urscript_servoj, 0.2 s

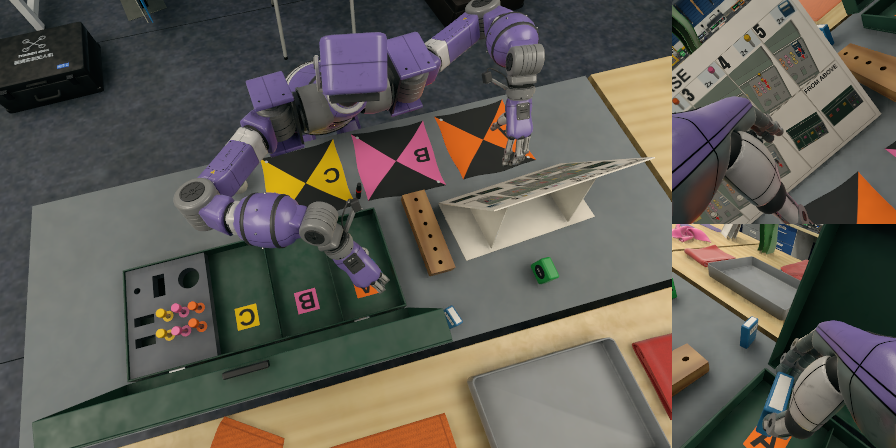R joints 140 51 -85 110 86 -64 56, 554 -87 160, -7 31 -95, 97 24 0, 45, tips 15 16 124, 24 76 125, 6 76 125, -10 42 56. L joints 123 118 -59 134 105 -71 10, 339 378 152, 0 0 -100, -98 17 0, 96, tips 15 12 123, 21 -106 124, 4 -106 125, -13 -107 122. Torso joints 257. Base. Camera 749 -231 1022, -36 11 -93, 33 94 -2
servoj([2.4363, 0.8897, -1.4757, 1.9224, 1.4951, -1.1248, 0.9700]) # right
rq_move(136) # right
set_thumb([0.015, 0.016, 0.124]) # right
set_index([0.024, 0.076, 0.125]) # right
set_middle([0.006, 0.076, 0.125]) # right
set_ring([-0.010, 0.042, 0.056]) # right
servoj([2.1499, 2.0527, -1.0367, 2.3410, 1.8267, -1.2464, 0.1820]) # left
rq_move(0) # left
set_thumb([0.015, 0.012, 0.123]) # left
set_index([0.021, -0.106, 0.124]) # left
set_middle([0.004, -0.106, 0.125]) # left
set_ring([-0.013, -0.107, 0.122]) # left
set_torso([0.257])
set_base([0.000, 0.000, 0.0000])

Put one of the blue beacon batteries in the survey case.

servoj([2.4488, 1.0197, -1.4714, 1.9809, 1.4701, -1.1687, 1.0202]) # right
rq_move(176) # right
set_thumb([0.016, 0.037, 0.121]) # right
set_index([0.023, 0.066, 0.124]) # right
set_middle([0.006, 0.066, 0.123]) # right
servoj([2.1502, 2.0521, -1.0430, 2.3436, 1.8217, -1.2456, 0.1837]) # left
set_torso([0.258])
